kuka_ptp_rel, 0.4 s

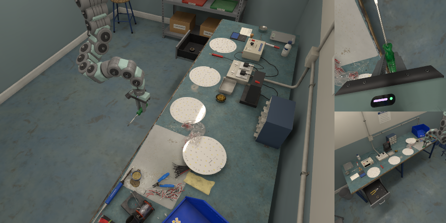R joints 25 1 31 35 73 -38 116, 414 -127 906, 0 0 -100, -100 8 0, 26. Torso joints 415. Base. Camera 949 -878 1939, -28 59 -76, 90 43 0

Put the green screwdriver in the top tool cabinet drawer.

PTP_REL {A1 -0.06, A2 0.02, A3 0.00, A4 -0.02, A5 -0.01, A6 0.00, A7 -0.01}
GRIP(0.0)
SET_base({forward 7.4, left 44.8, turn_left 0.96})
